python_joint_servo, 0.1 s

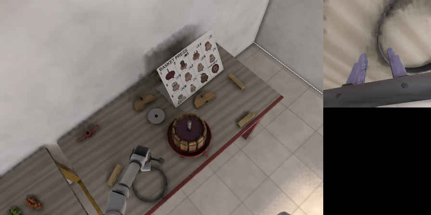R joints -42 93 117 100 92 63 69, 729 -37 782, 0 -1 -100, -80 60 -1, 39. Torso joints 686. Base. Camera 364 33 2147, 38 -22 -90, -63 -77 -8
arm.servo_j([-0.731, 1.626, 2.042, 1.749, 1.598, 1.091, 1.200])
arm.gripper.move(0.039)
torso.move(0.686)
base.move(0.000, 0.000, 0.000)

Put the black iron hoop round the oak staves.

arm.servo_j([-0.720, 1.605, 2.065, 1.734, 1.622, 1.079, 1.191])
arm.gripper.move(0.026)
